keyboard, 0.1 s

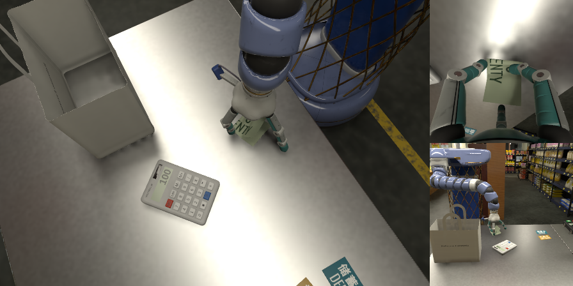R 47 652 285, -8 99 -7, 92 10 37, 89, tips 0 -37 151, 20 12 146, -84 49 139. Camera 671, -4 94 34, 100 4 0

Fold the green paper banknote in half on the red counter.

> a1 f1 s1
